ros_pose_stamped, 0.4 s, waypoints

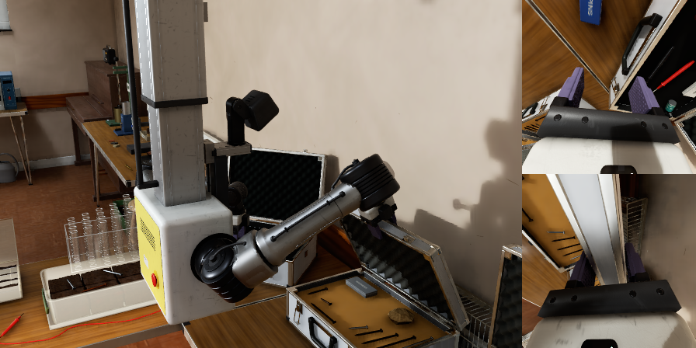R 577 -100 387, 40 2 -91, 91 4 40, 47. L 315 405 203, 0 0 -100, 65 76 0, 72. Camera -357 -1268 1014, 40 87 -30, 91 -42 -1
right_pose: {position: {x: 0.5774, y: -0.1002, z: 0.3872}, orientation: {x: 0.678, y: 0.706, z: 0.149, w: 0.143}}
right_gripper: {position: 0.0470}
left_pose: {position: {x: 0.3149, y: 0.4047, z: 0.2034}, orientation: {x: -0.344, y: -0.939, z: 0.001, w: 0.000}}
left_gripper: {position: 0.0721}

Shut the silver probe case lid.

right_pose: {position: {x: 0.5752, y: -0.1008, z: 0.3862}, orientation: {x: 0.678, y: 0.706, z: 0.151, w: 0.143}}
left_pose: {position: {x: 0.3148, y: 0.4046, z: 0.2034}, orientation: {x: -0.344, y: -0.939, z: 0.001, w: 0.001}}
